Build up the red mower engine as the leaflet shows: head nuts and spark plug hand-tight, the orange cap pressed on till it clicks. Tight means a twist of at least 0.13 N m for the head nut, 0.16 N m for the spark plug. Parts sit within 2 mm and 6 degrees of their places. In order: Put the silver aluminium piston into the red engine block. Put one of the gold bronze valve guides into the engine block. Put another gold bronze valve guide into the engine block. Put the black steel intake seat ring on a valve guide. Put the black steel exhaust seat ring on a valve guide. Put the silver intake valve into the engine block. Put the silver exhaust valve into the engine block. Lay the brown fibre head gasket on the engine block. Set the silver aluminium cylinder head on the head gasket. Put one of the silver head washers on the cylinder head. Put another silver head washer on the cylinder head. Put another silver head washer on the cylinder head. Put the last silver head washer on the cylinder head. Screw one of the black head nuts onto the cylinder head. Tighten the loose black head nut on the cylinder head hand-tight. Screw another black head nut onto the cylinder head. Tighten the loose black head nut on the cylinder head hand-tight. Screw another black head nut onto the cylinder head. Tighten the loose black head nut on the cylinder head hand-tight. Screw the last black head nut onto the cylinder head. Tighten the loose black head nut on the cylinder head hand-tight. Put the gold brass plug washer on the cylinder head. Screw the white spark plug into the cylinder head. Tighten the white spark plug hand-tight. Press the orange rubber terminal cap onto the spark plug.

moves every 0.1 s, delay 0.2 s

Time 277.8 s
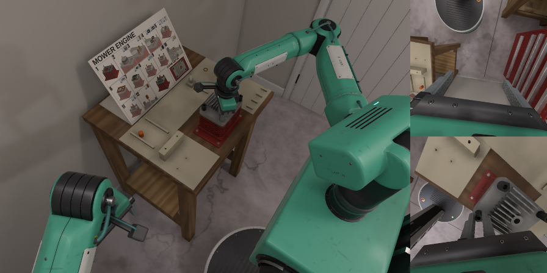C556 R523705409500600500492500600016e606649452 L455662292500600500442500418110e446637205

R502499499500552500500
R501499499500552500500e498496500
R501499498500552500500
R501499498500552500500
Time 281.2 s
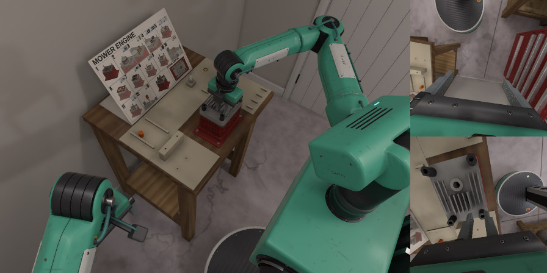C556 R523700414500600500578500437024e607647452 L455662292500600500442500418110e446637205

R494499561e507500500
R493500561501499500500e502501500
R493505561e497502500
R493511561501499501500
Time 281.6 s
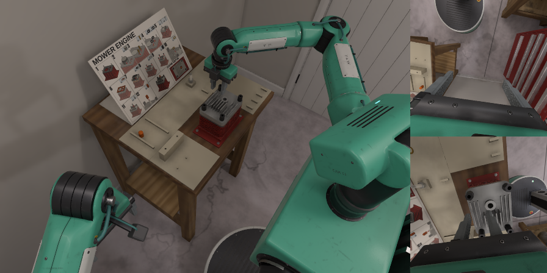C556 R520699435500600499579499438034e612647452 L455662292500600500442500418110e446636205

R493520558501498500500
R494527555
R494532553501499501500
R494534551501499501500
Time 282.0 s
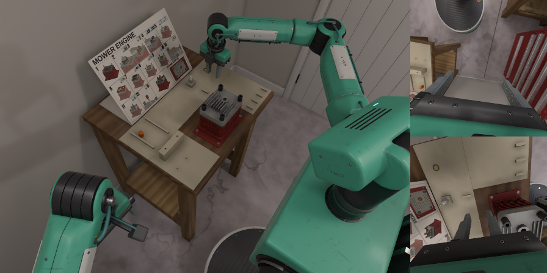C556 R517706465500600499580499440034e610649452 L455662292500600500442500418110e446637205

R494534551
R493534552501499500500
R493534551
R494533547
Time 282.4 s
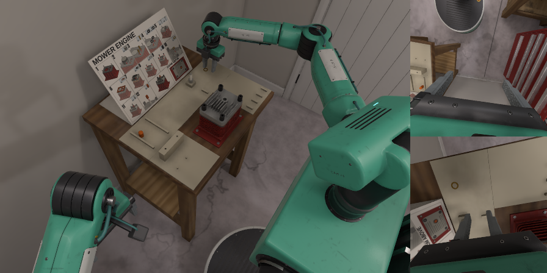C556 R514719485500600499581499441034e601655452 L455662292500600500442500418110e446637205

R496528534502499501500
R497522519
R499512509
R499503502501500500500
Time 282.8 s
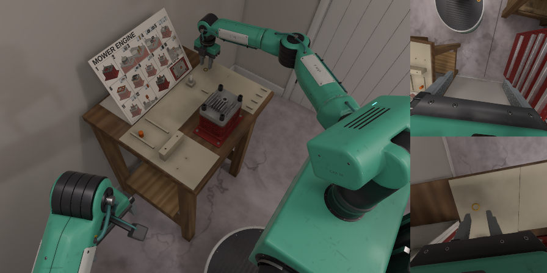C556 R512734506500600499582500442034e586662450 L455662292500600499442500418110e446637205

hold
hold
hold
hold
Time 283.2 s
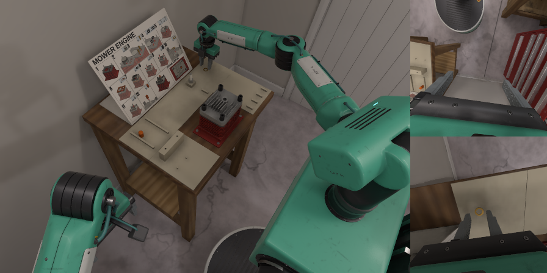C556 R511736508500600500582500442034e583664449 L455662292500600500442500418110e446637205

hold
R500498498
hold
R500499499
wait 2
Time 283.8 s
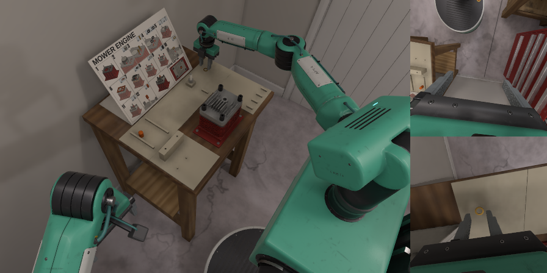C556 R511736507500600500582500442034e583664449 L455662292500600500442500418110e446637205

R500505499
R500511499
R501511499
R501506499
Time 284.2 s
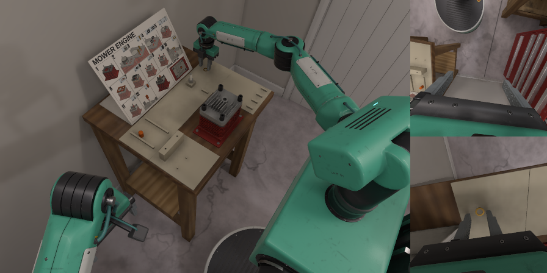C556 R511738507500600500582500442034e582665449 L455662292500600500442500418110e446637205

R501502499
R501501499
R501500499500500500466
hold
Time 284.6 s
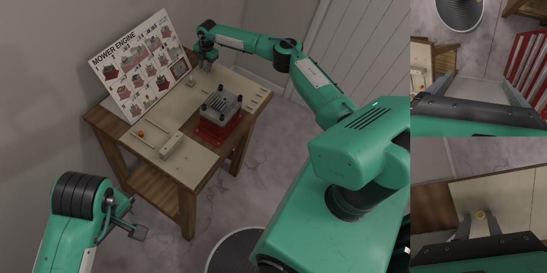C556 R511741508500600500582500442034e581666448 L455662292500600500442500418110e446637205

R501501499
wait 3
R501494499
R501487497
R503478488
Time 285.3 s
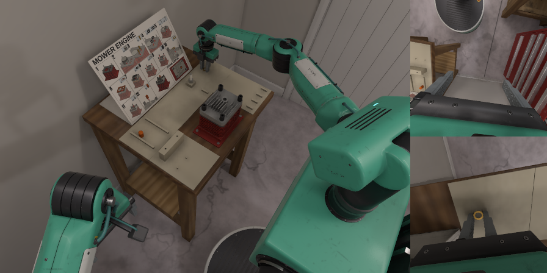C556 R511741507500600500582500442020e581667448 L455662292500600500442500418110e446637205

R506472476
R509468463e533481507
R511466454e535479506
R511466451
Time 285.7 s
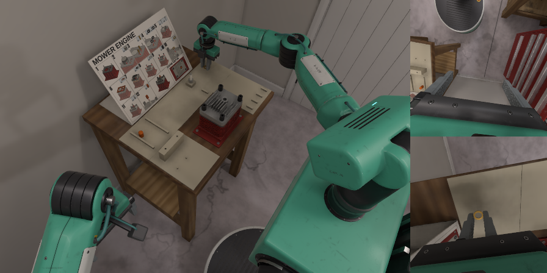C556 R512733502500600500582500442020e589662451 L455662292500600499442500418110e446637205

R511465450
R510465451
R511466450
R511467451
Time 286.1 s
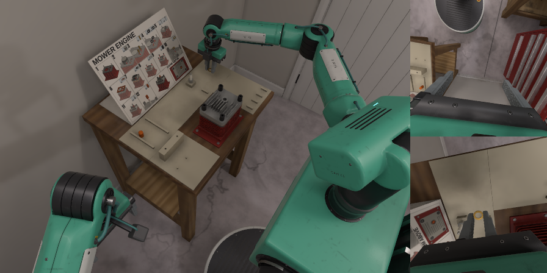C556 R516718482499600501582501442020e605654452 L455662292500600500442500418110e446637205

R511467450
R511474447
R512482444
R512491444
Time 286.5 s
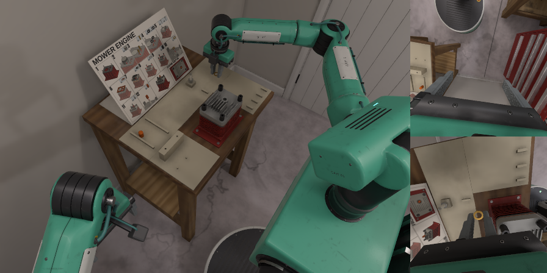C556 R521704461499600500582501442020e614649452 L455662292500600499442500418110e446637205

R511499447e502497500
R509507461e500498500
R506512476
R502509489
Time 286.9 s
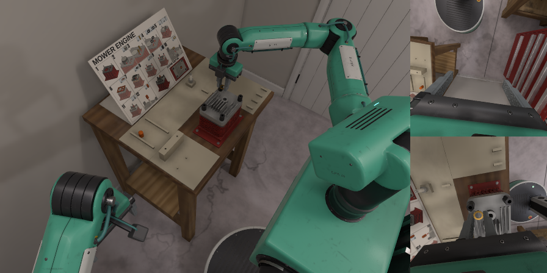C556 R526700437499600501582501442020e618648452 L455662292500600500442500418110e446636205

hold
hold
hold
R502502500
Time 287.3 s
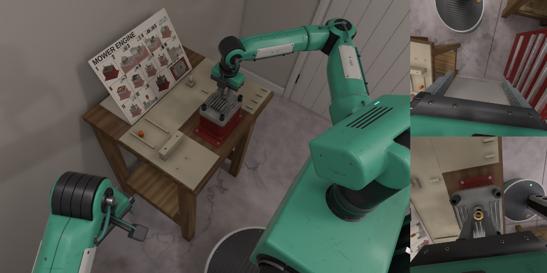C556 R527703431500600500582500442020e618648452 L455662292500600499442500418110e446636205

R503505500
R502506500
R501505500
hold
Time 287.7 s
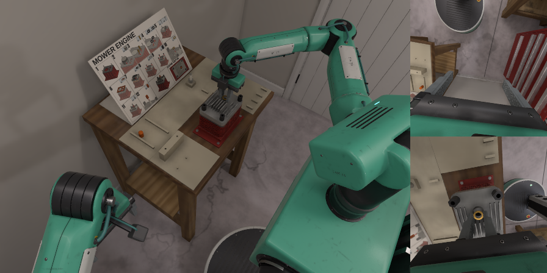C556 R527705431500600500582500442020e619649452 L455662292500600500442500418110e446636205

R500501499500500500514
R500500499500500500507
R501499499
hold
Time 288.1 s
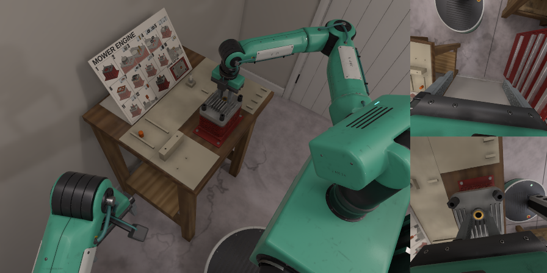C556 R527706431500600500582500442034e618649452 L455662292500600500442500418110e446636205

hold
hold
R501493500
R500487501500498500509
R496486507500487500500
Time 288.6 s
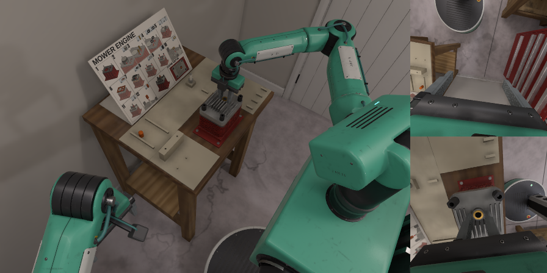C556 R527706431500600500582500442027e618649452 L455662292500600500442500418110e446636205

R491489515501474500500
R486493522501463500500
R483496527500455500500
R482499529500452500500e483497501
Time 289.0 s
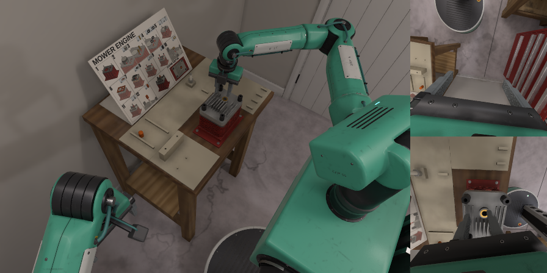C556 R525701435500600500591500460036e617648452 L455662292500600500442500418110e446636205

R482501529500451501500
R482504529501451501500
R483509529501451501500
R483512529501451501500
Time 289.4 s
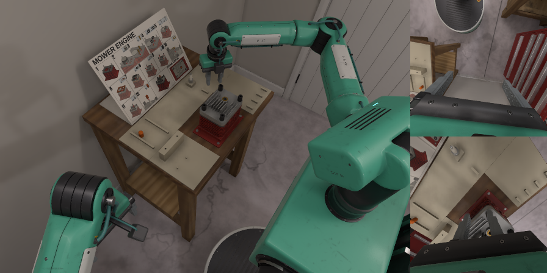C556 R516701449500600499592500538036e610648452 L455662292500600500442500418110e446637205

R482514529501451501500
R482514529501452501500e477503499
R482514529501451500500 Le499499501
R481513529501450501500e473506498
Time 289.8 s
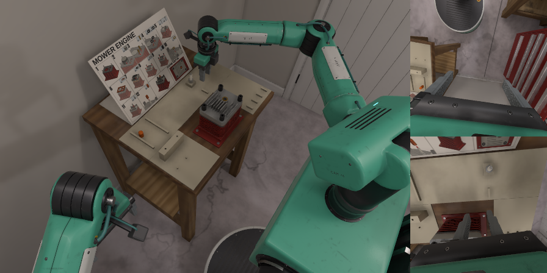C556 R509706460500600499550501586036e602651452 L455662292500600500442500418110e446637205

R482514529501451501500
R483516529501452501500
R483514527501454501500
R488514519501466500500
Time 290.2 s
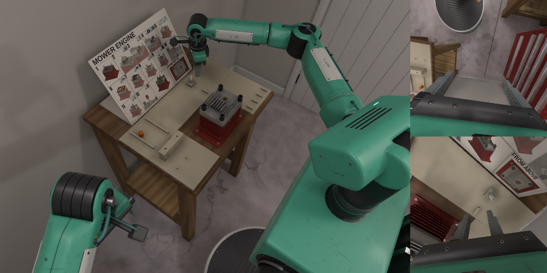C556 R499713475500600499469500595036e591653451 L455662292500600500442500418110e446637205

R493514512501479500500
R497508506501489501500
hold
R501499499500500500500
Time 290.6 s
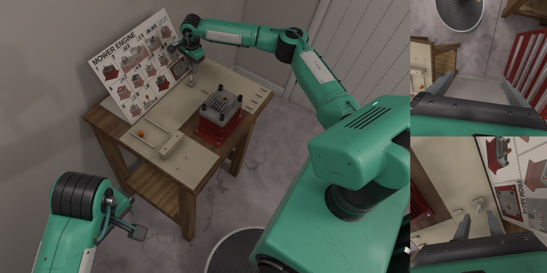C556 R494720483500600500431500572036e582656449 L455662292500600500442500418110e446637205

hold
hold
R500505499
R500511499
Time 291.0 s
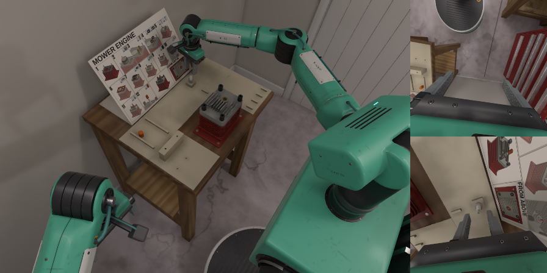C556 R494720483500600500430500571036e581657449 L455662292500600500442500418110e446637205

R501518499
R501524499
R501524499
R501519500
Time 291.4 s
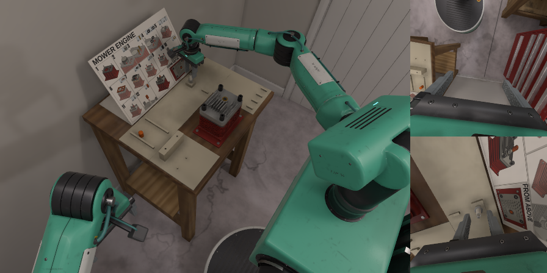C556 R494727483500600500430500571036e581659449 L455662292500600500442500418110e446637205

R501512500
R501506499
hold
R501500499
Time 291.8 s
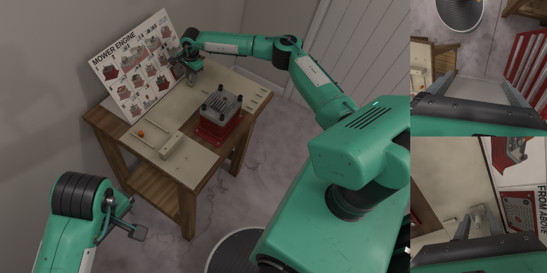C556 R494734483500600500430500571036e580663448 L455662292500600500442500418110e446637205

R501499499500500500464
hold
hold
hold
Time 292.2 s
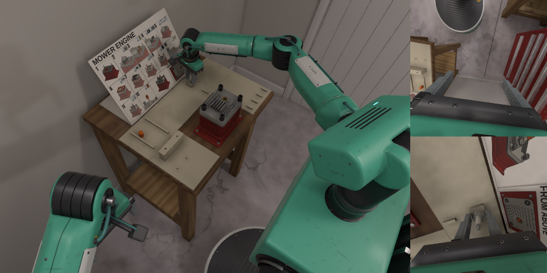C556 R494735483500600500430500571023e580663448 L455662292500600500442500418110e446637205

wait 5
R502499500
hold
hold
R501492499
R501485499
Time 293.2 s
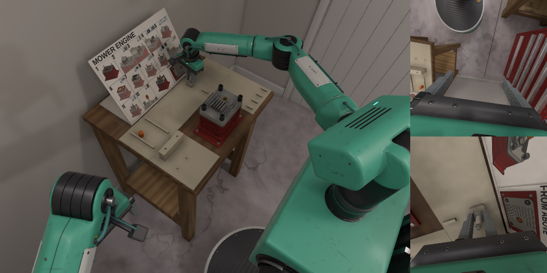C556 R494735483500600500430500571022e580663448 L455662292500600500442500418110e446637205

R501483499
R503484497500497500500
R510476486500482500500
R518467473500466500500
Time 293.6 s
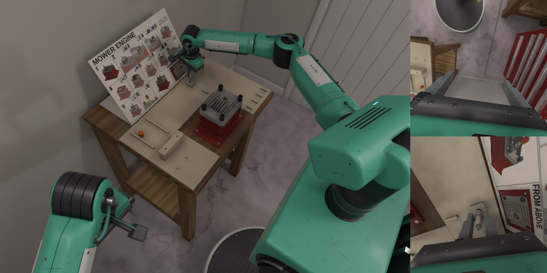C556 R494731483500600500430500571022e580661449 L455662292500600500442500418110e446637205

R523463464500456501500e532481507
R525467462500452500500
R526468461500449499500
R525470461499450499500
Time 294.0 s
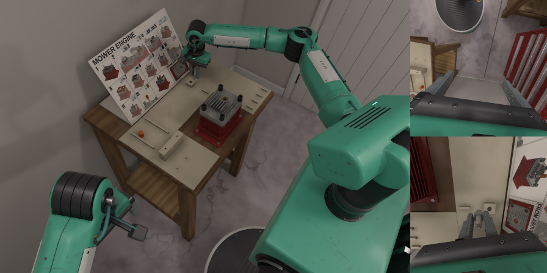C556 R501718473499600501406499535022e592655451 L455662292500600500442500418110e446637205

R525469460499450499500
R525469461499450500500
R526469461500449500500e521490499
R526472460500449499500e520491499
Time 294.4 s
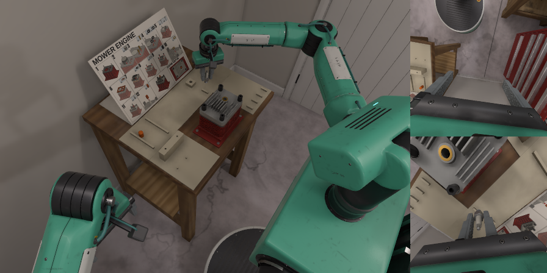C556 R511705456500600500408500460022e605650452 L455662292500600499442500418110e446637205

R525484461500451499500e517497499
R523497463499454499500e516501499
R517508473499465499500e509503499
R511513483500478500500
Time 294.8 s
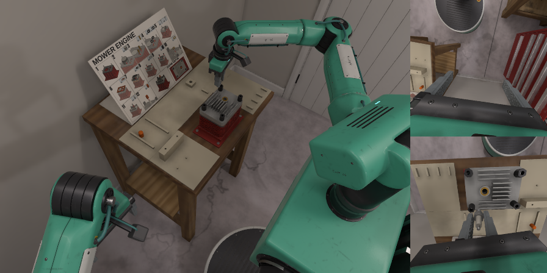C556 R521694442499600501453500412022e615647452 L455662292500600500442500418110e446636205

R506509491500489500500
hold
hold
hold
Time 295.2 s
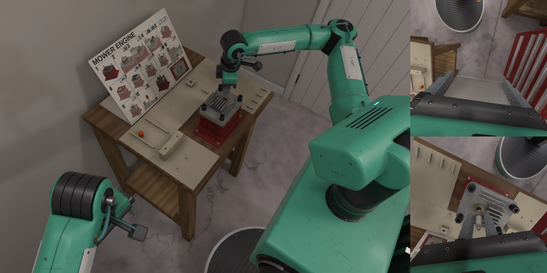C556 R528698432500600500497500400022e619649451 L455662292500600500442500418110e446637205

hold
hold
R500500500
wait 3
R501502500
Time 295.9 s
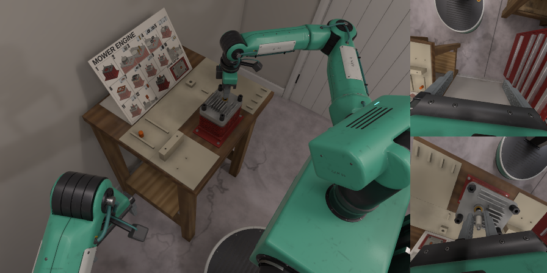C556 R528699431500600500498500400022e619649452 L455662292500600500442500418110e446637205

R502505500
R502505500
R501504499
R500505499
R500506499
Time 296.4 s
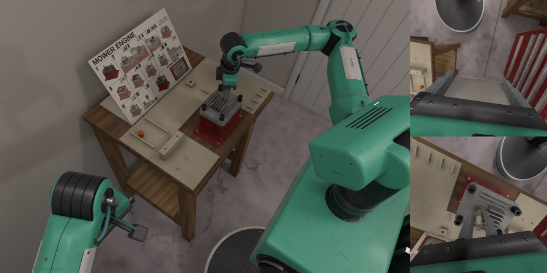C556 R528701432500600500498500400022e619650452 L455662292500600500442500418110e446637205

hold
hold
hold
hold
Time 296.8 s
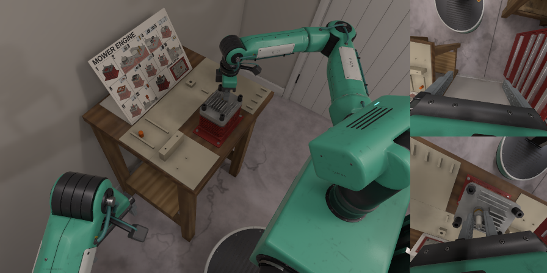C556 R528703431500600500498500400022e619650452 L455662292500600500442500418110e446637205

R501500500500525500500
R501500500500549500500
R501500500500557500500e498499500
R501500500500558500500
R501500500500558500500
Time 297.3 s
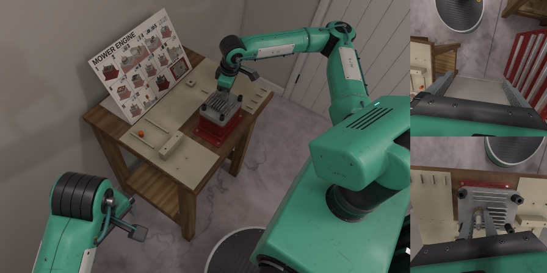C556 R528703431500600500452500412022e619651452 L455662292500600500442500418110e446637205

R501500500500558500500e498498500
R501500500500559500500
R501500500500559500500
R501500500500558500500e498498500
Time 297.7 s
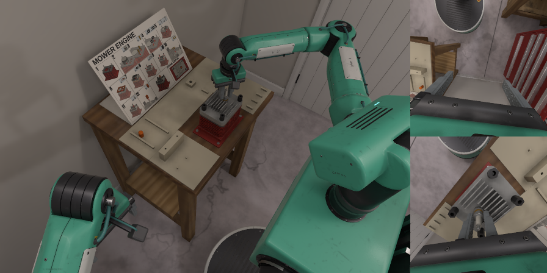C556 R528703431500600500402500481022e619650452 L455662292500600500442500418110e446637205

R501500500500558500500
R501500500500557500500
R502500500500559500500
R502500500500559500500e499499500
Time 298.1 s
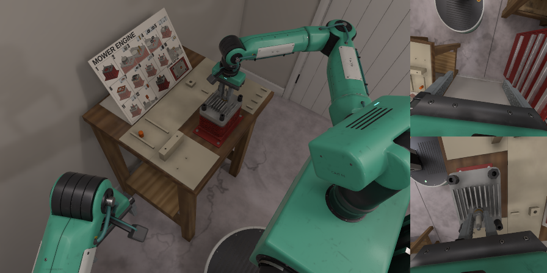C556 R527703431500600500423500564022e619649452 L455662292500600500442500418110e446637205

R502500500500557500500
R502500500500558500500
R502500500500559500500e498498500
R502500500500558500500
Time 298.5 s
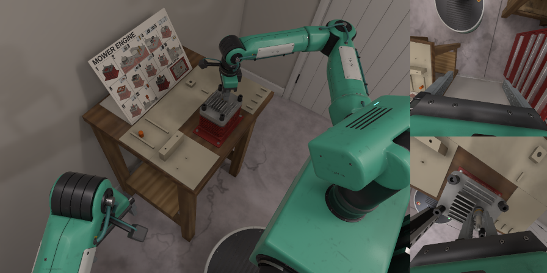C556 R527703431500600500502500600022e619650452 L455662292500600500442500418110e446637205

R502500500500558500500
R502500500499557500500e500499500
R502500499499558500500
R502500499500558500500
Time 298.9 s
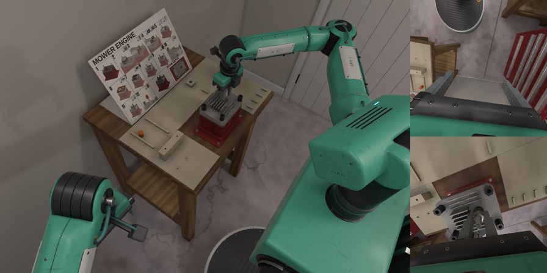C556 R527703432500600500579500561022e619649452 L455662292500600500442500418110e446637205

R502500499500558500500
R502500499500558500500e499497500
R501500499500558500500
R501500499500558500500
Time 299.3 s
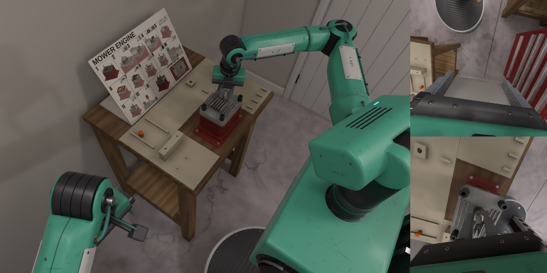C556 R528703432500600500597500477022e619649452 L455662292500600500442500418110e446637205

R501500499500554500500
R501500499500533500500
R501500500500511500500
hold
